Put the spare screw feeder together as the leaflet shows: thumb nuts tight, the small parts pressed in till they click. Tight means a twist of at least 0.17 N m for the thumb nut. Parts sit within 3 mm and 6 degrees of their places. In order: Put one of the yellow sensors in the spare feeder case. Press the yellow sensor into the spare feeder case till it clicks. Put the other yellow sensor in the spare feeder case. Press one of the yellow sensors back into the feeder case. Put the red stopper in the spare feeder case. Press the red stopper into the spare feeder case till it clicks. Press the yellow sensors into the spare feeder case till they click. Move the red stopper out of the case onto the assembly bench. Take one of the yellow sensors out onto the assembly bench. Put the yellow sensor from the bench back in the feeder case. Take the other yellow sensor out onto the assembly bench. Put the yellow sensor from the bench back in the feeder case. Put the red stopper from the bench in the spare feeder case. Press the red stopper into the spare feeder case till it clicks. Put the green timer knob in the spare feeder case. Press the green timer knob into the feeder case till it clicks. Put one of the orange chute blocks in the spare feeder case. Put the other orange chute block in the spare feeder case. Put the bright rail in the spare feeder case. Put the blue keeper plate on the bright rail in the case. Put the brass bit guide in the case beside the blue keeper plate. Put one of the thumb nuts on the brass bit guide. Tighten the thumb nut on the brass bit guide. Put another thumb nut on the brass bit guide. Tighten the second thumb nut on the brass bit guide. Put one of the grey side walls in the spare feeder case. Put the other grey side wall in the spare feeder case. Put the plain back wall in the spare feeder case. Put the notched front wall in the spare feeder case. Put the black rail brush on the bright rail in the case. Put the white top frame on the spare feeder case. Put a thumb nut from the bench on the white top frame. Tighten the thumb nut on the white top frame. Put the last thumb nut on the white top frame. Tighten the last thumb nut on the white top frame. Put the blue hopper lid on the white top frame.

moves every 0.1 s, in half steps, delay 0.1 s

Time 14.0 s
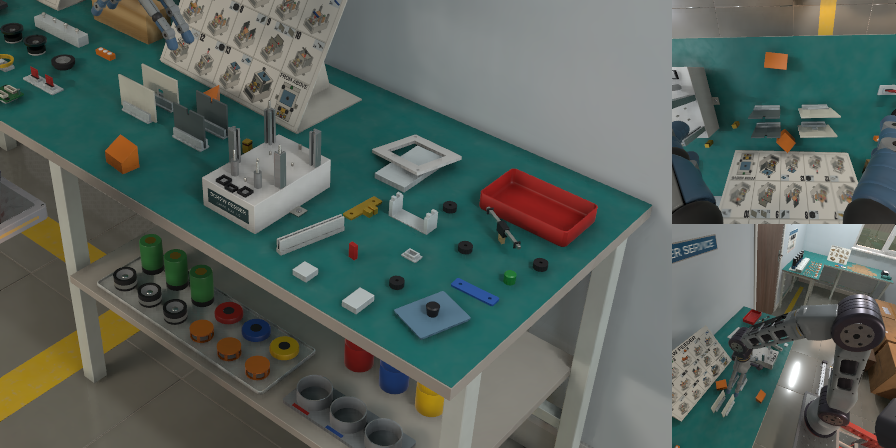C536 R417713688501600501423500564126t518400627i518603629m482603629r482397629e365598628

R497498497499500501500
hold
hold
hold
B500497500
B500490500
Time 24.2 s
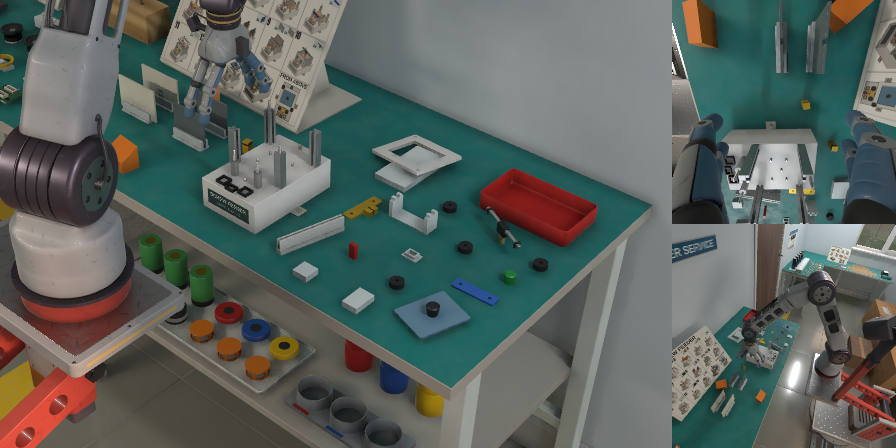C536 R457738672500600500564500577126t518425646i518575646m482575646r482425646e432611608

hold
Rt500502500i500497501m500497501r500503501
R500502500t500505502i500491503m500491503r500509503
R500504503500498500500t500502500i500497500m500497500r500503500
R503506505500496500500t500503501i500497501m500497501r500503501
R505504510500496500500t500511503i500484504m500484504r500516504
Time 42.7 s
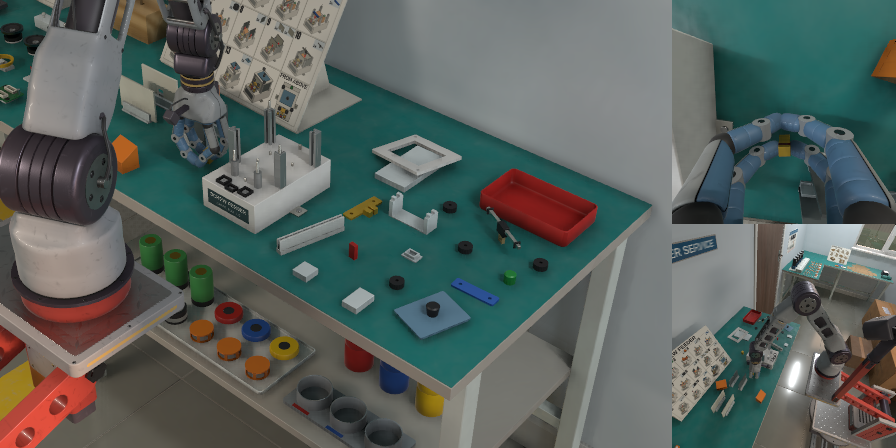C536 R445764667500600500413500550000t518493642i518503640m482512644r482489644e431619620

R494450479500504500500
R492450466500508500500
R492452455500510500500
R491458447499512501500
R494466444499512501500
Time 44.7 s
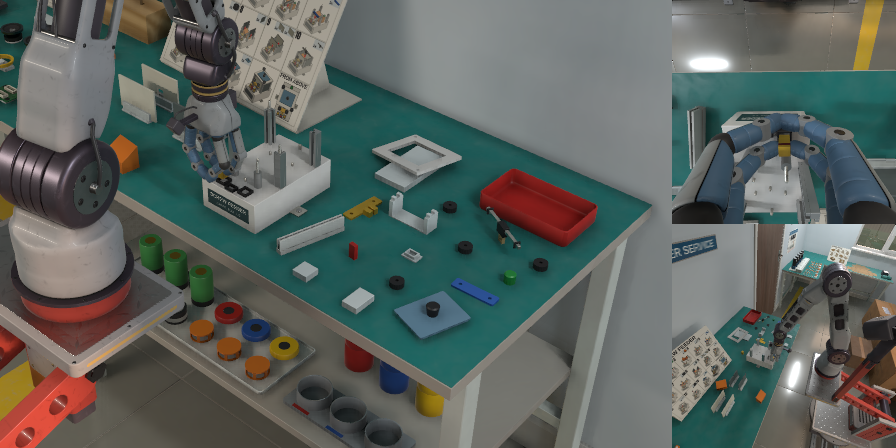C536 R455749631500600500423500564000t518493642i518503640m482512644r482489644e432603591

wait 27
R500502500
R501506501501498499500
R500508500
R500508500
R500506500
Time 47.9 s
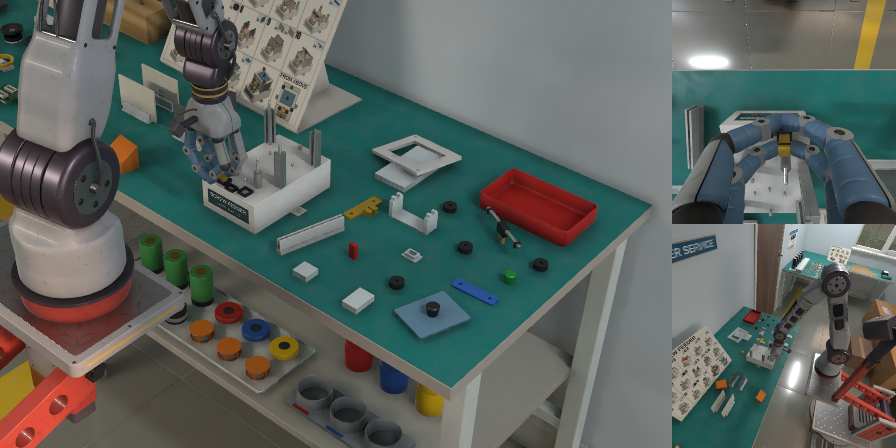C536 R455750631501600501423500563000t518493642i518503640m482512644r482489644e432604592

R500506500
hold
hold
hold
R500502500
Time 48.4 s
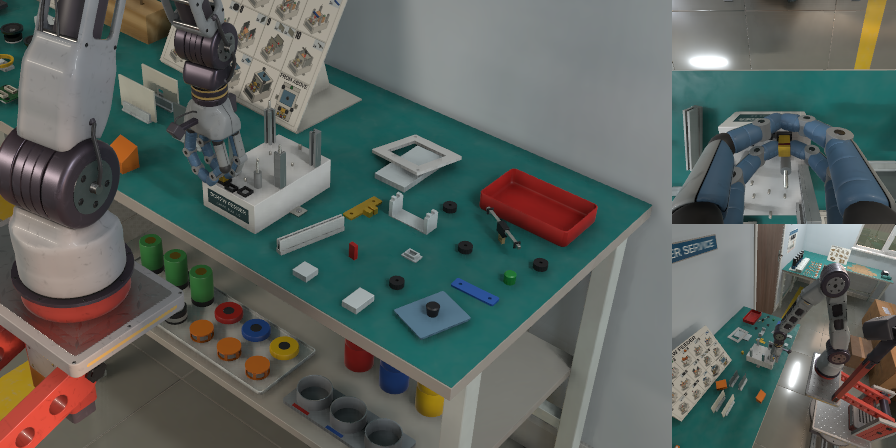C536 R455751631501600501423500563000t518493642i518503640m482512644r482489644e433604593

hold
hold
hold
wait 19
R500504500
R501506499
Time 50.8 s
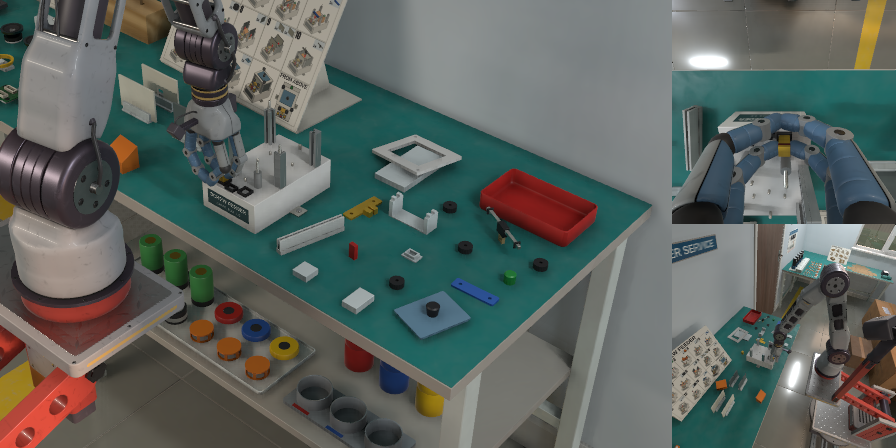C536 R455751631501600501423500563000t518493642i518503640m482512644r482488644e433604593

R500508500
R499506499
R499506499
R499506499
R499508499
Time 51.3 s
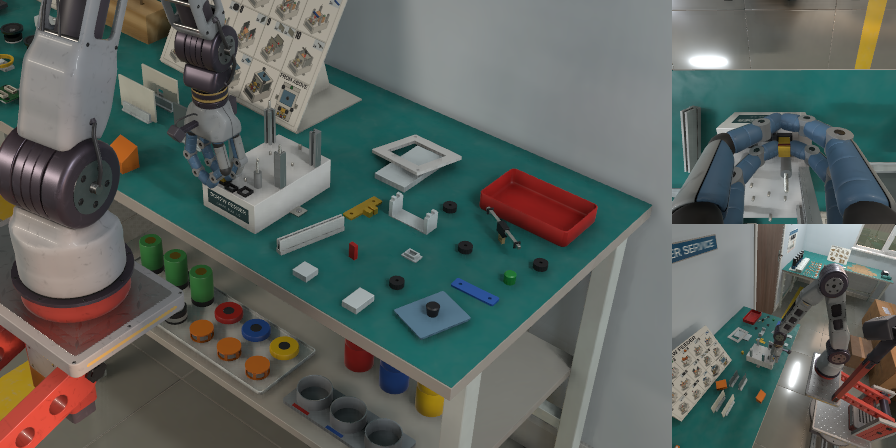C536 R455752631501600501423500563000t518493642i518503640m482512644r482489644e433605594

R500508497
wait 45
R499504499
R499500499
R499498499
R499496499
hold
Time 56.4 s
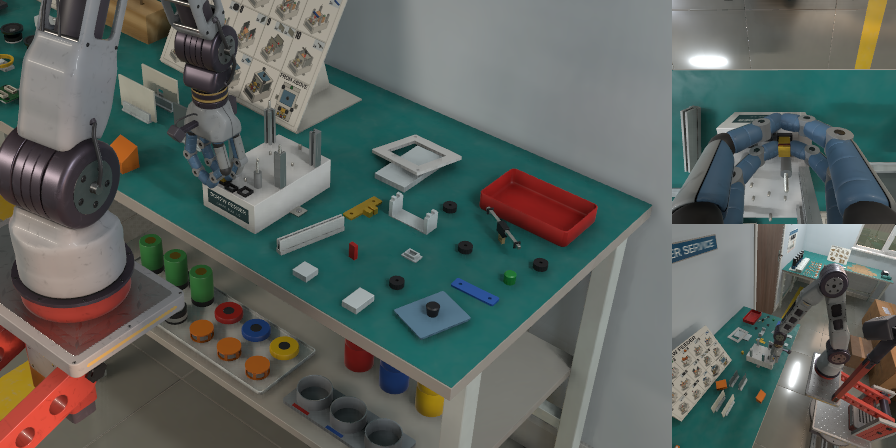C536 R455752631501600501423500563000t518493642i518503640m482512644r482489644e433604593

R500496497
hold
hold
R500498500
hold
hold
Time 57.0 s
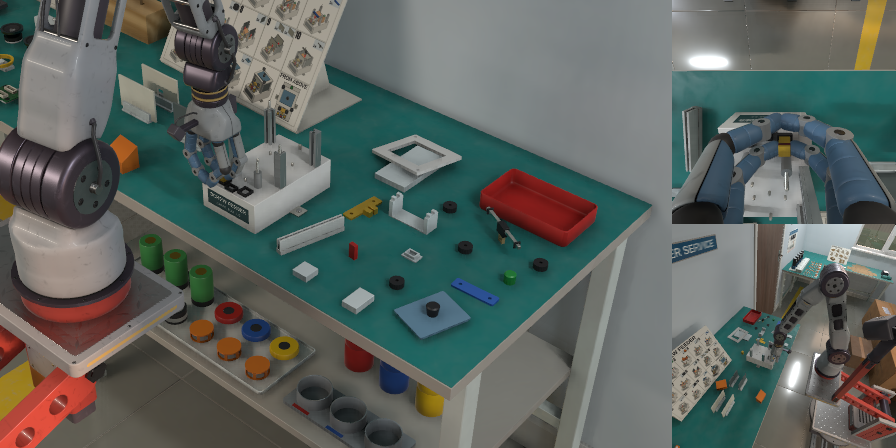C536 R455751630501600501423500563000t518493642i518503640m482512644r482489644e433604593

hold
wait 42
R500498500
R500496500
R500494500
hold
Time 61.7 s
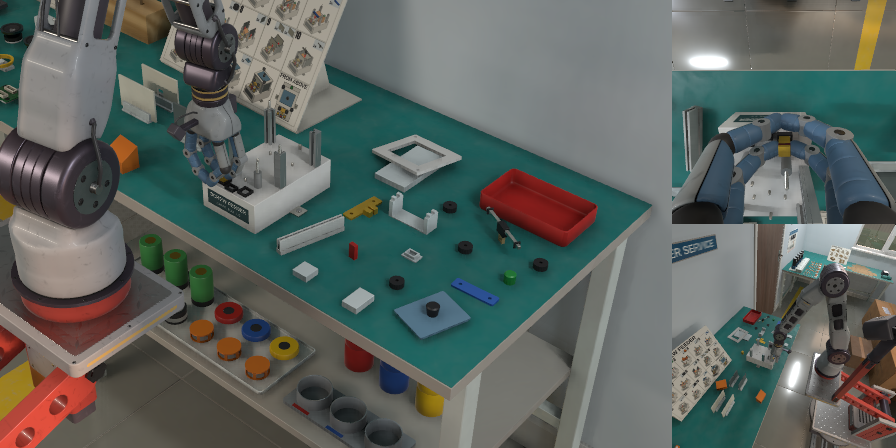C536 R455751630501600501423500563000t518493642i518503640m482512644r482489644e433604592

R500496500
hold
hold
hold
hold
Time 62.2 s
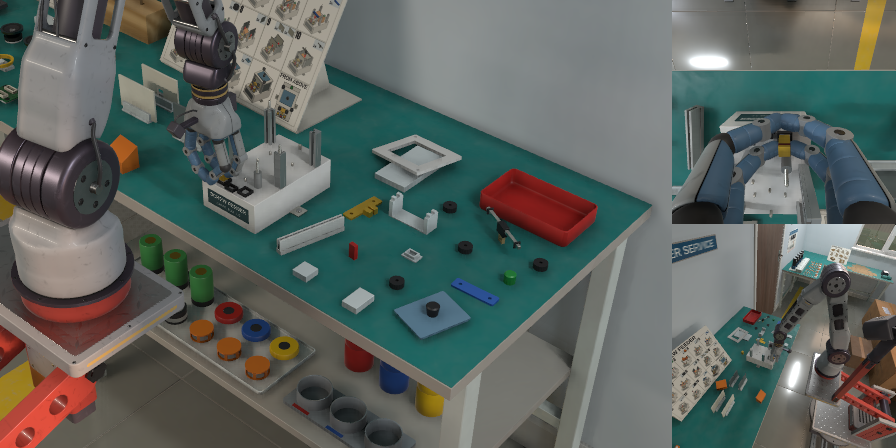C536 R455750630501600501423500563000t518493642i518503640m482512644r482489644e432604592

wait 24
R500498500
R500496500
R500498500
R500502500
R500506500
R500508500
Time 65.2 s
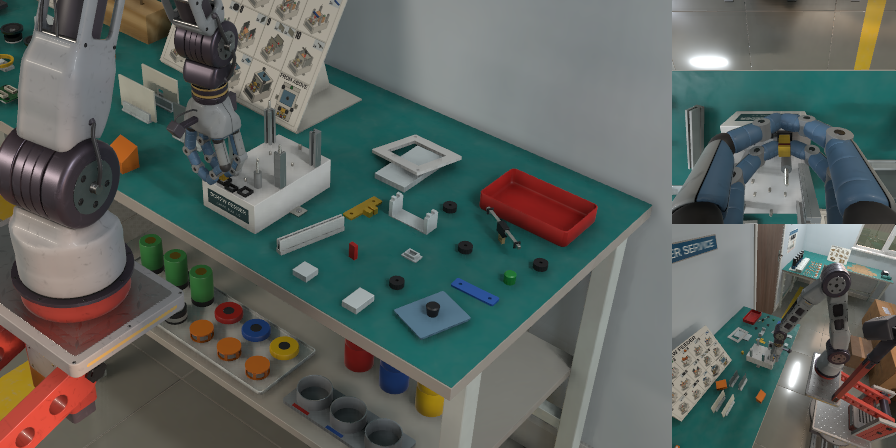C536 R455750630501600501423500563000t518493642i518503640m482512644r482489644e432604592

R501508499
R501508499
R501510499
R499512499
R499510499
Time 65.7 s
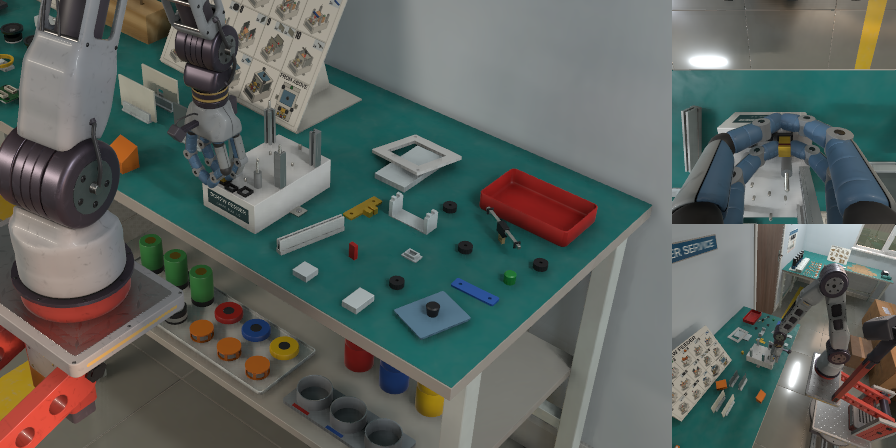C536 R455752631501600501423500563000t518493642i518503640m482512644r482489644e433605594

R499510499
hold
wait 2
R498512496
R498514496
hold
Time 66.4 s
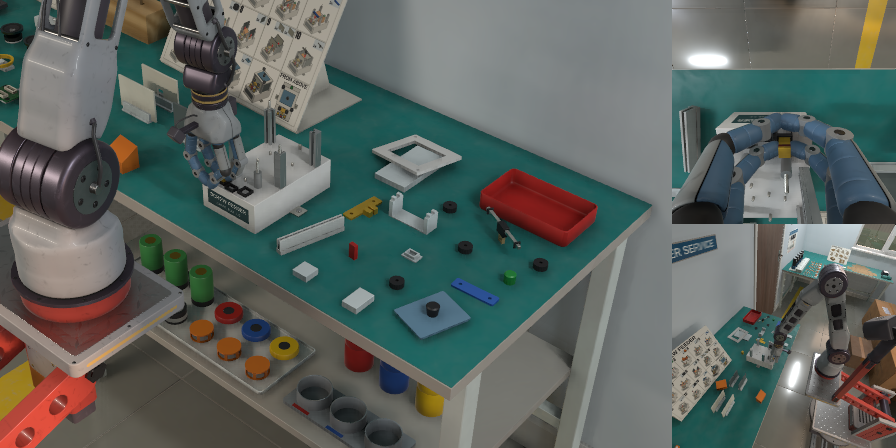C536 R455752631502600502423500563000t518493642i518503640m482512643r482489643e434605594

Rm500464477r500535477
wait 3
R498516496
R497520497
hold
Rr500535478
R498518496
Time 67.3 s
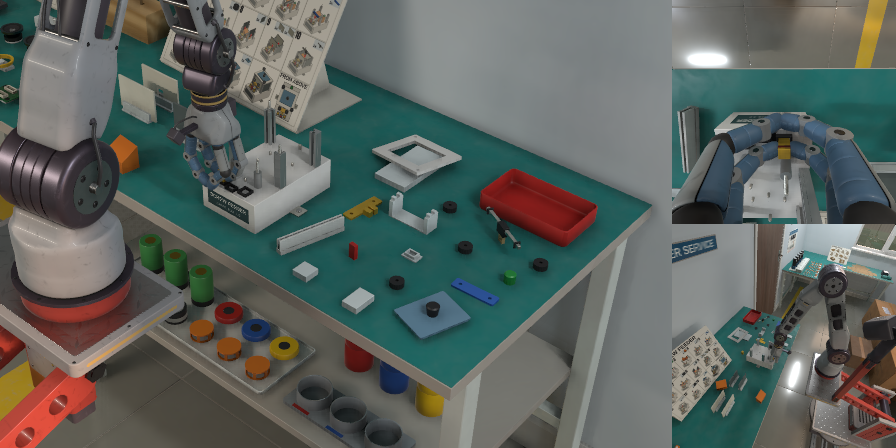C536 R455753631502600502423500563000t518493642i518503640m482511642r482489642e434605594

hold
R498518496496500502500
hold
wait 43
R498510496
R497504497
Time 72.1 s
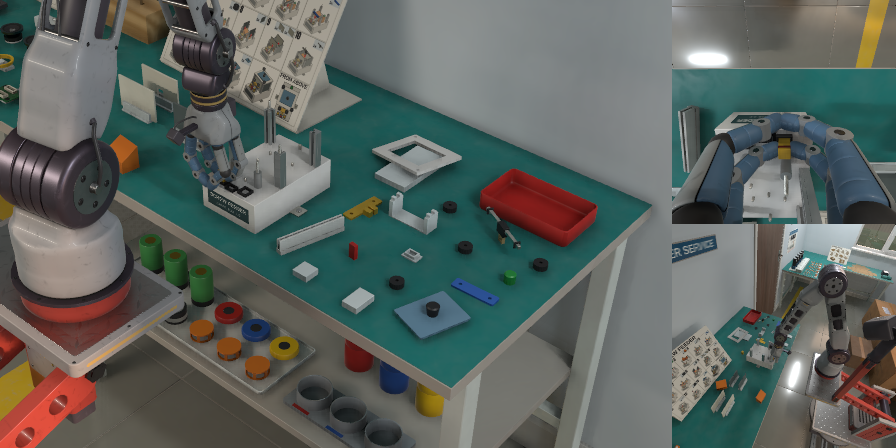C536 R455753631503600502423501563000t518493642i518503640m482512642r482489642e433605594

R499500499
R499496499
R500496497
R500494497r500536477
hold
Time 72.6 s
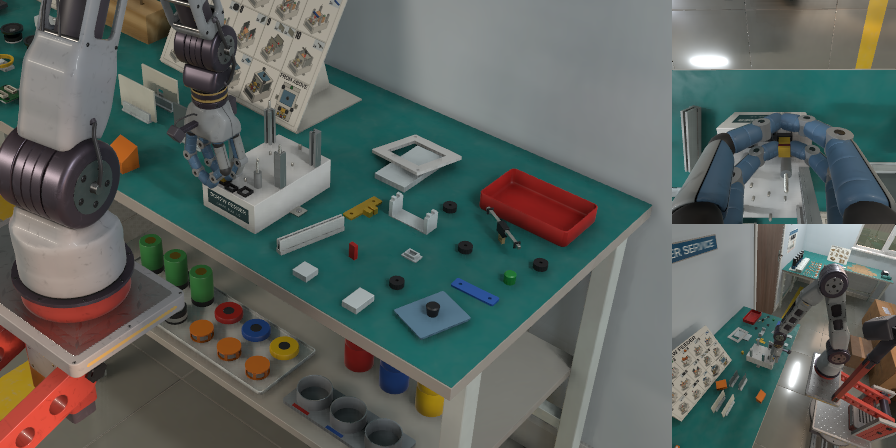C536 R455752631502600501423501563000t518493642i518503640m482512643r482489643e433604594

hold
R500500500
hold
hold
hold
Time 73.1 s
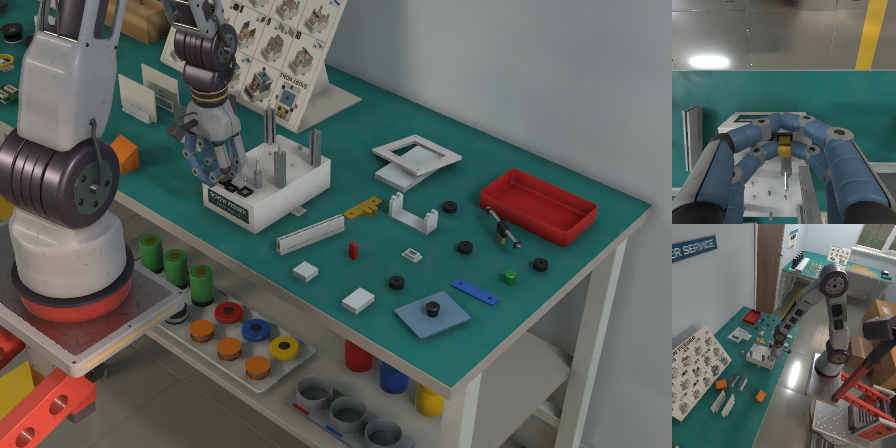C536 R455751630502600501423501563000t518493642i518503640m482512643r482489643e433604593

hold
R500498500
R499496499
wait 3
R500500500
hold
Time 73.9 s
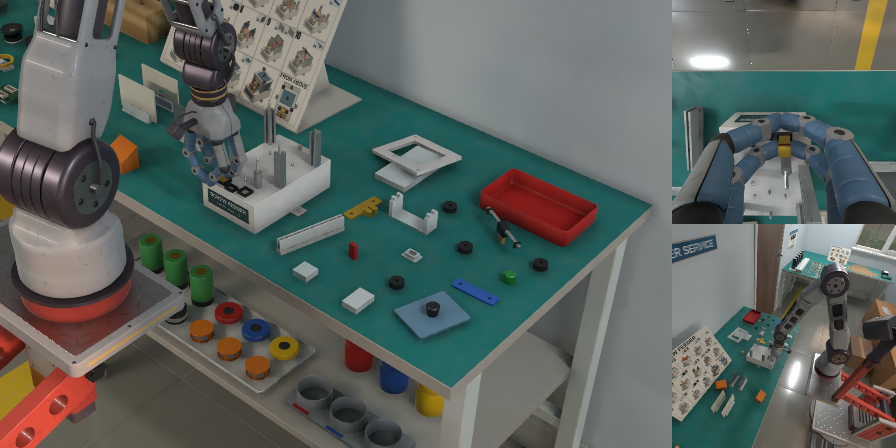C536 R455751630502600501423501563000t518493642i518503640m482512643r482489643e433604593

hold
R500498500
R500496500
hold
hold
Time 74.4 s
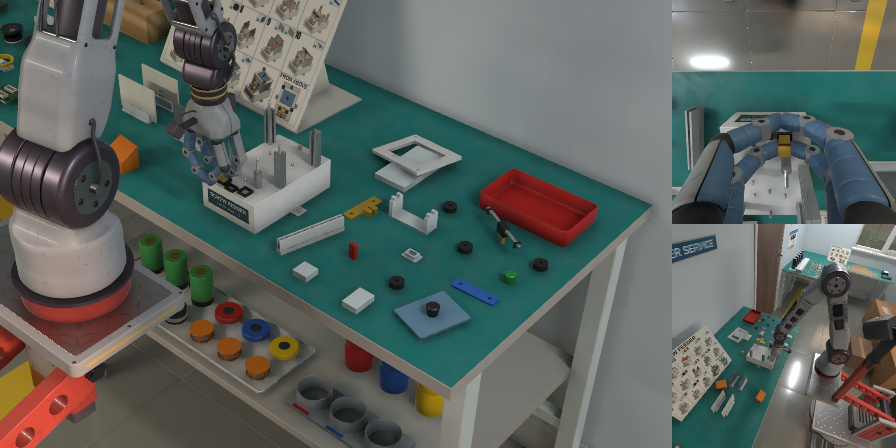C536 R455750630502600501423501563000t518493642i518503640m482512643r482489643e432604592

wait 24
R500498500
R500496500
R500492500
R501490499
R501486499
R500486500
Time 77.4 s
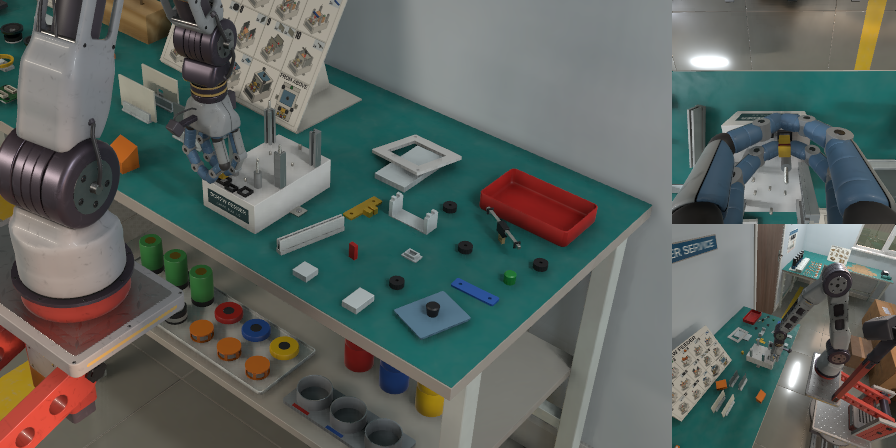C536 R455749630502600501423501563000t518493642i518503640m482512643r482489643e431603590

R501488501
R500494503
hold
hold
hold
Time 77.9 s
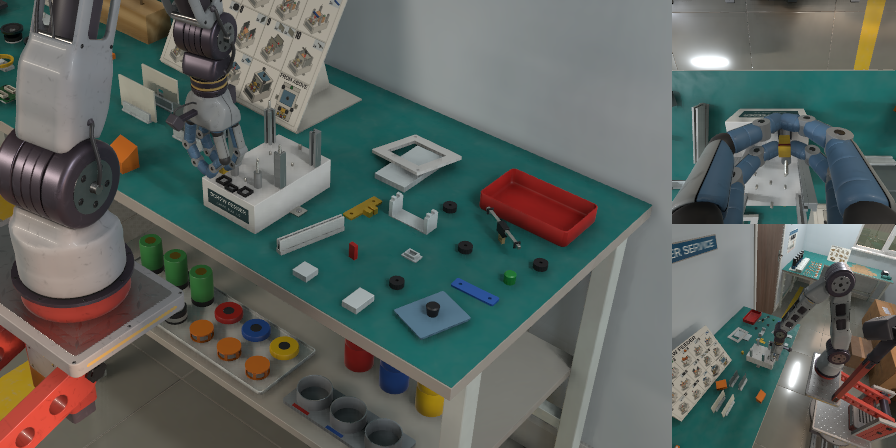C536 R455747630502600501423501563000t518493642i518503640m482512643r482489643e431602589

hold
hold
hold
R500498500
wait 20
R500502500
R499504499501500499500
R499508499503498497500
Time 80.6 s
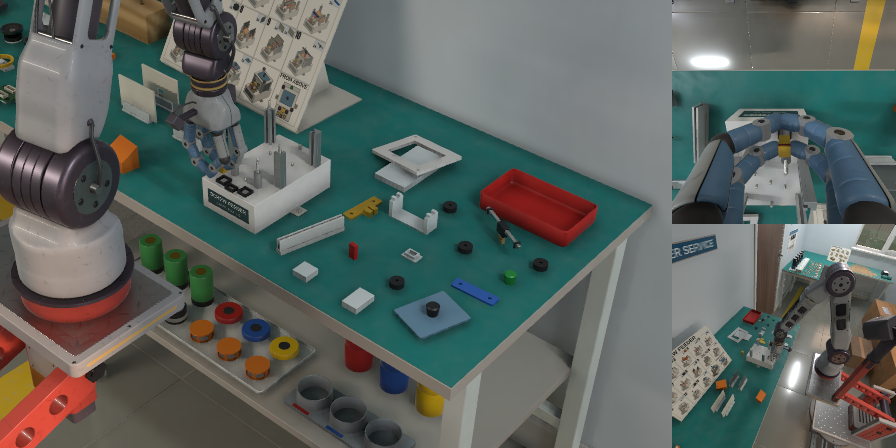C536 R455747631502600501423501563000t518493642i518503640m482512643r482489643e431602589

R499510499
R499512499
R499510499
R499510499
R500510500
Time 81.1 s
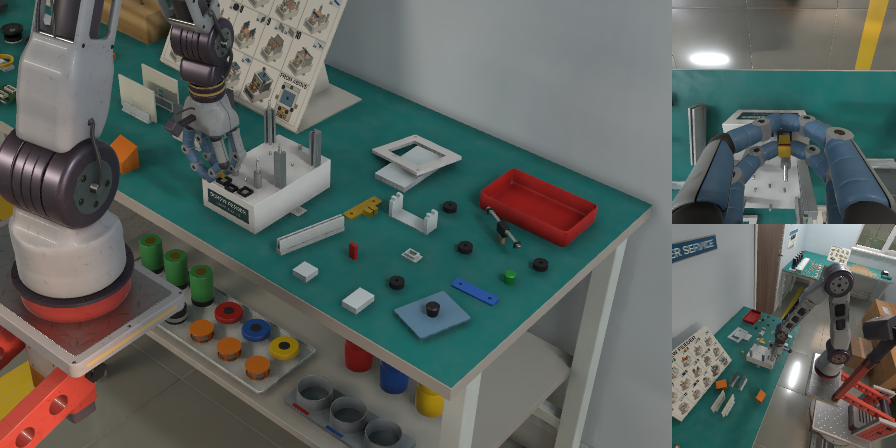C536 R455749630503600502422501563000t518493642i518503640m482512643r482489643e431603591

R499508499
R500506500
R500506500
R500506500
R500506497
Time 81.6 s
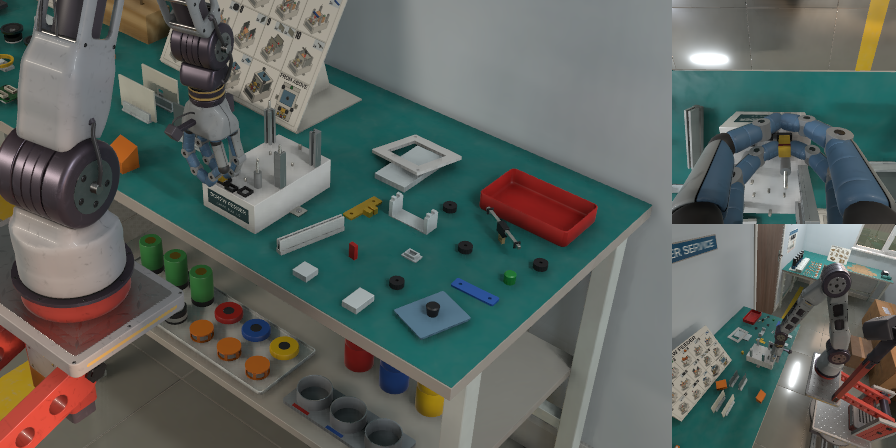C536 R455751630503600502422501563000t518493642i518503640m482512643r482489643e432604592

R499510499
R499512499
R499514499
R498516496
R500518494
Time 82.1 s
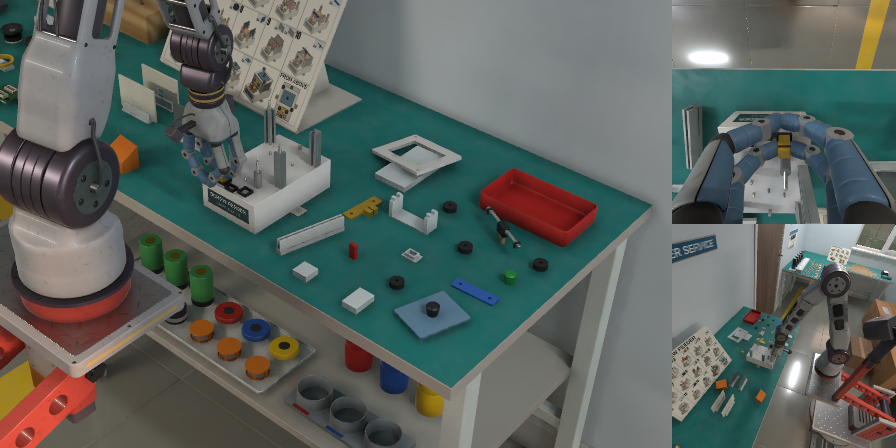C536 R455751630503600503422501563000t518493642i518503640m482511643r482489643e432604593

R500520494
R498520496
R497522495r500535478
R497520495
hold
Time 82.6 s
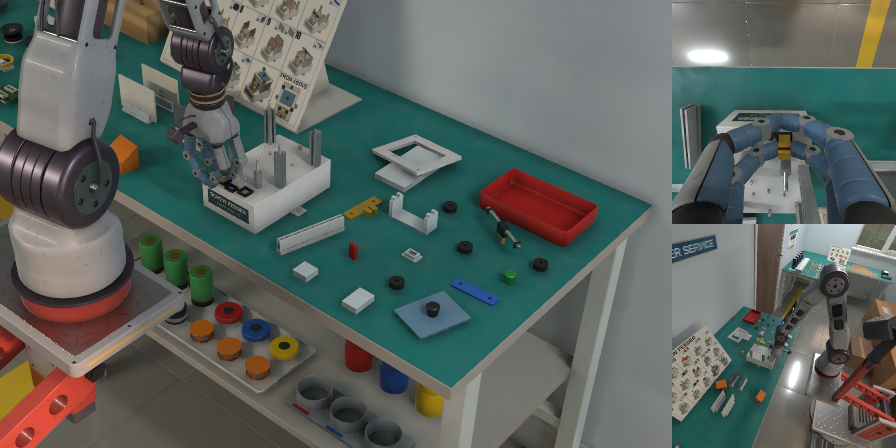C536 R455753631504600503422501563000t518493642i518503640m482511642r482489642e433605594

hold
R495514493
hold
hold
hold
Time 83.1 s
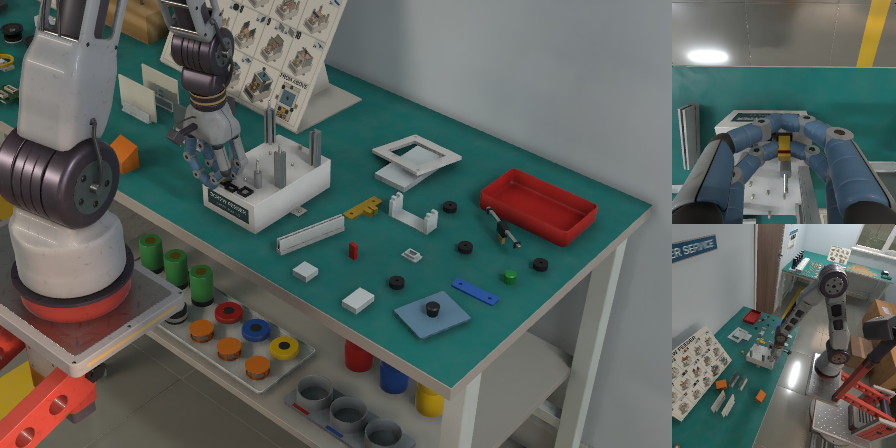C536 R455753631504600503422501563000t518493642i518503640m482511642r482489642e433605594

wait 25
R495510493
R495504493
R495502493
R495500493
R497500495
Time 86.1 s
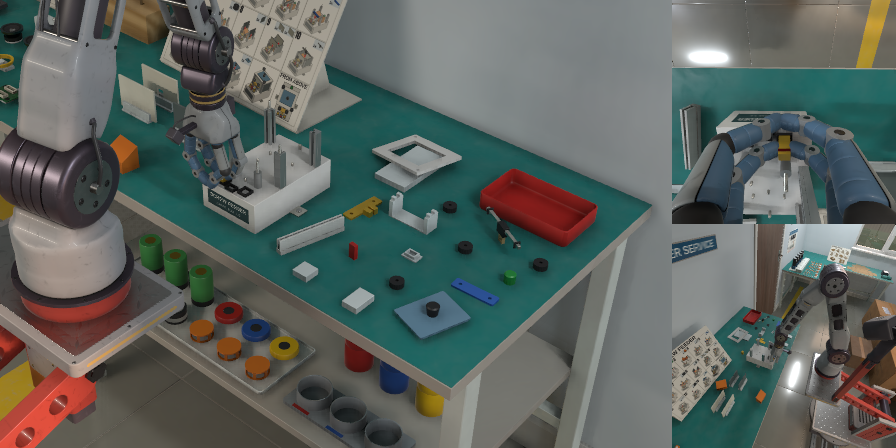C536 R455752631503600503422501563000t518493642i518503640m482511643r482489643e433604593

R497500497
R500500500
R500498500
hold
hold
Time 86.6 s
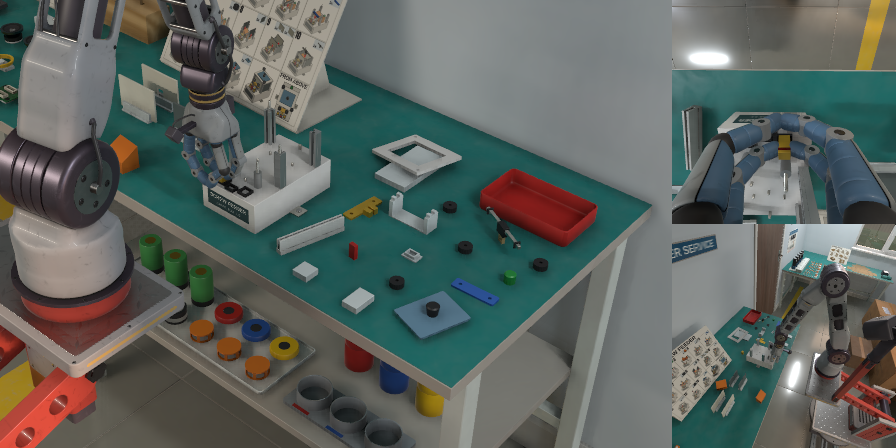C536 R455751630503600502422501563000t518493642i518503640m482511643r482489643e432604593

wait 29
R500498500
hold
R501498499
hold
hold
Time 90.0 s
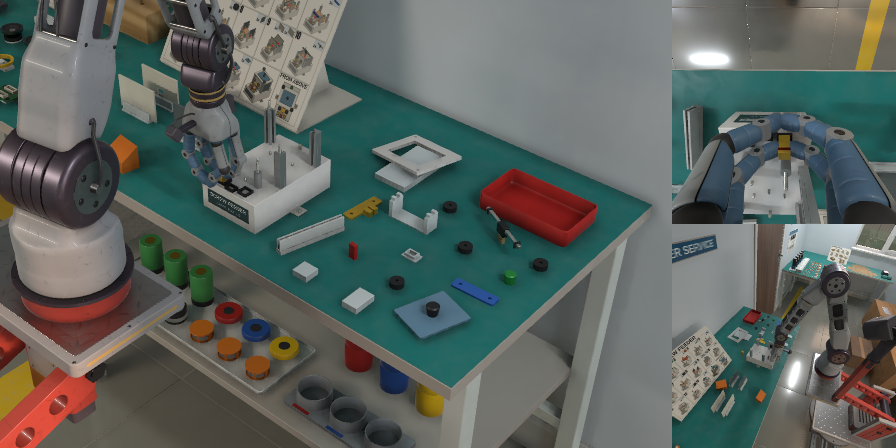C536 R455751630503600502422501563000t518493642i518503640m482511643r482489643e432604592

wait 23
R499494501
R499490501
R500488500
R500492500
R500494500
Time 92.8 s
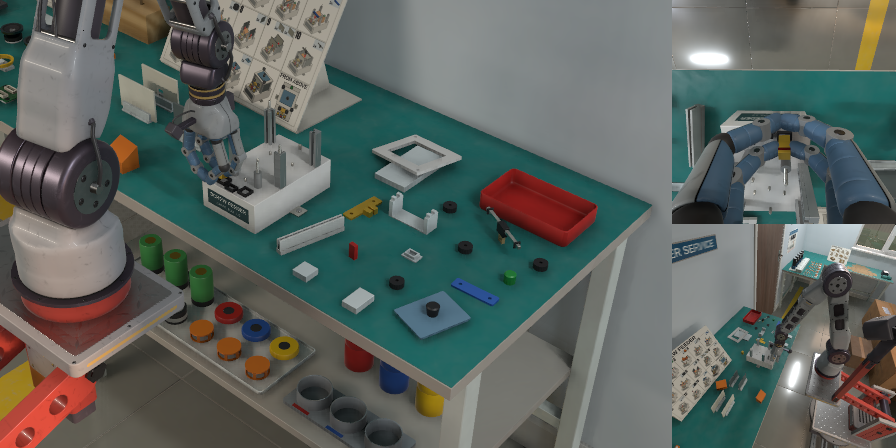C536 R455749630503600502422501563000t518493642i518503640m482511643r482489643e431603591

hold
hold
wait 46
R500500500501500499500
R500502500504500498500
R499502499508502494500
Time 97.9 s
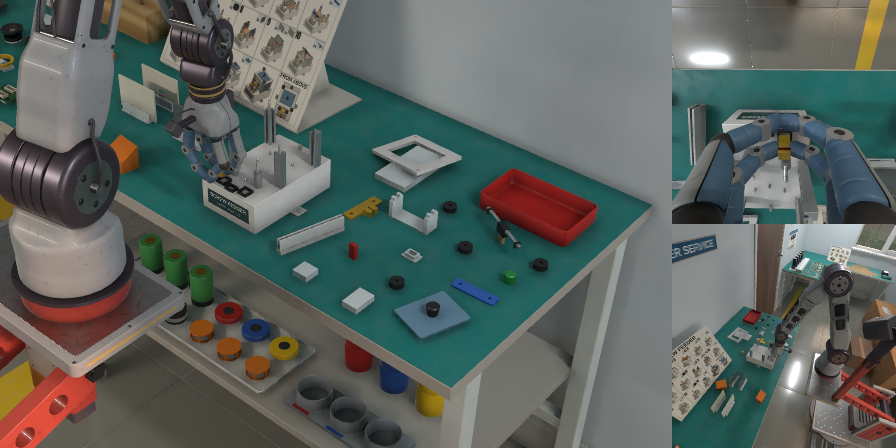C536 R455749630504600503422501563000t518493642i518503640m482511643r482489643e431603590

R499504499511502491500
R499504499513500488500
R499504499513500488500
R497502500511500491500
R499500501
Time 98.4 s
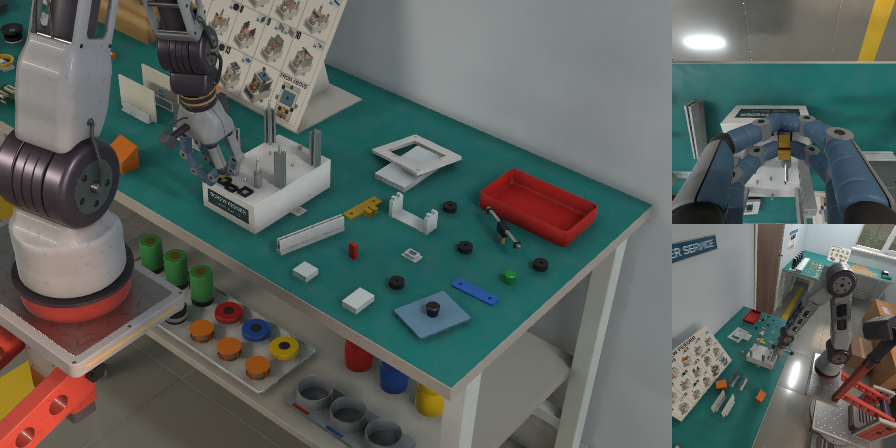C536 R455750630512598513423502563000t518493642i518503640m482511643r482489643e429602589

hold
hold
hold
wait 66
R501502501500502503500
R503506503
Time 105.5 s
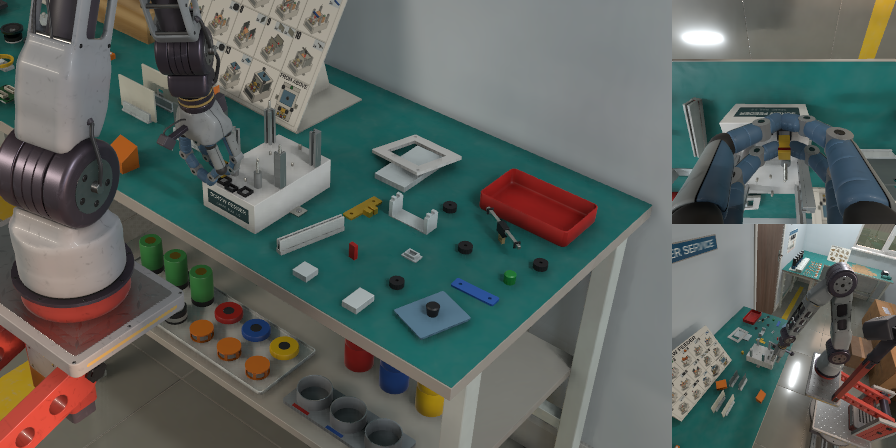C536 R455750630512598513423501564000t518493642i518503640m482511643r482489643e429602589

R503508503500502503500
R501506501
R501504501
hold
hold
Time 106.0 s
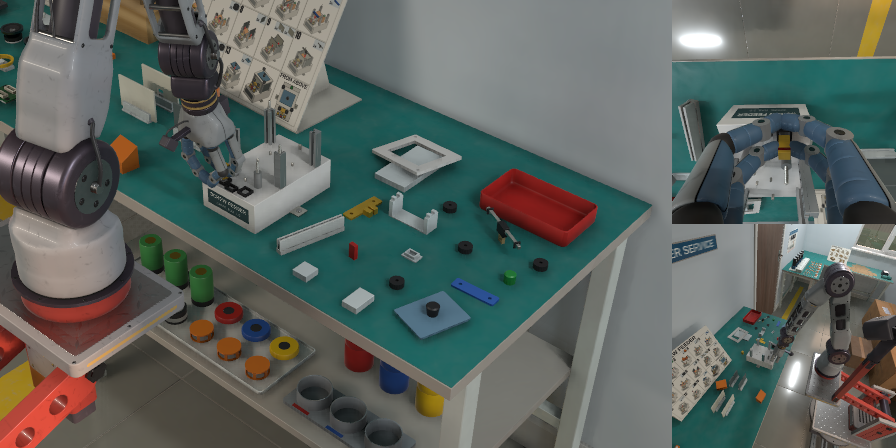C536 R455751631511598513423500564000t518493642i518503640m482511643r482489643e430603590

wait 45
R500502497
hold
R500506497
R500506500
hold
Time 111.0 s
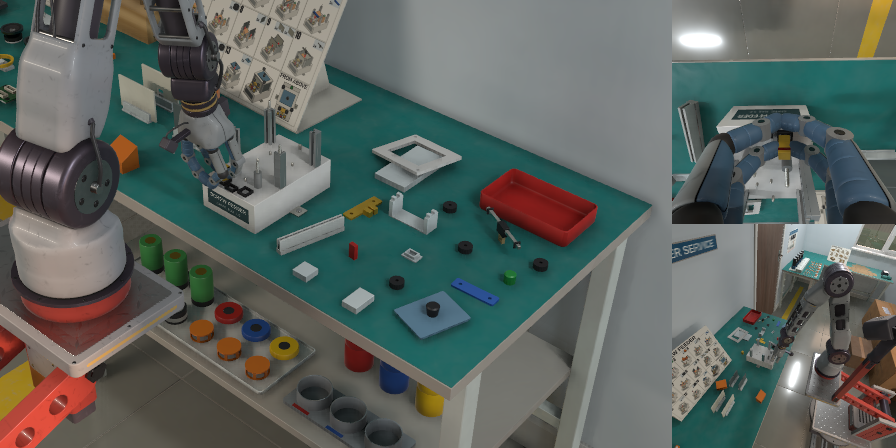C536 R455752631511599513423500564000t518493642i518503640m482511643r482489643e431603591

hold
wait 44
R500502500
R500504500
R500506500
hold
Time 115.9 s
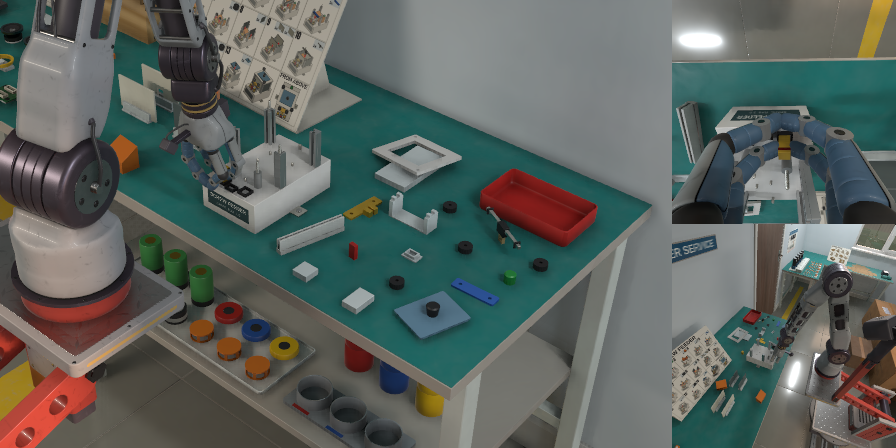C536 R455753631511598513423500564000t518493642i518503640m482511643r482489643e431603592

hold
hold
hold
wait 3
Rt500513493i500482490m500472485r500527485
Rt500499500i500500501m500491497r500509497
